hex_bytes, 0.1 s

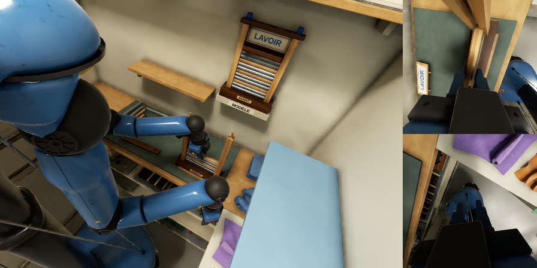R 121 715 272, 0 100 0, 21 0 -98, 26. L 108 683 552, 27 95 15, -44 26 -86, 24. Base. Camera 1696, 11 70 70, 99 -15 0

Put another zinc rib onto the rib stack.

800800800800800800B8680282B7AF800800800AB1800800800
